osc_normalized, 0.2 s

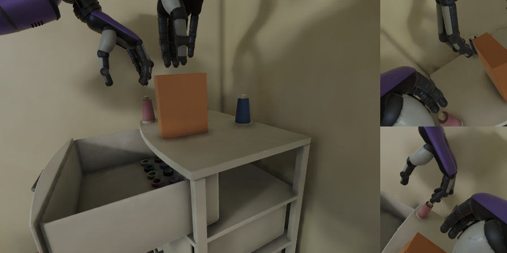R 907 118 1471, -4 -2 -100, 70 71 -4, 111, tips 27 13 218, 36 150 219, 7 150 219, -22 151 213, -48 151 191. L 940 358 1411, -5 0 -100, -84 54 4, 106, tips 26 -15 218, 37 -147 219, 7 -147 219, -22 -149 213, -49 -162 189. Camera 394 -183 1418, 86 44 -28, 44 -90 -5

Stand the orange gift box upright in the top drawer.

[0.015, 0.018, 0.000, 0.003, 0.010, 0.011, -0.26, 0.000, -0.005, 0.001, 0.000, -0.023, 0.000, 0.000, -0.006, 0.000, 0.000, 0.000, 0.000, 0.000, 0.000, 0.000, 0.254, -0.045, -0.077, 0.003, 0.006, -0.118, -0.11, 0.000, -0.046, -0.001, 0.000, 0.037, 0.000, 0.000, 0.037, 0.000, 0.000, 0.032, 0.000, 0.000, 0.087, 0.006]
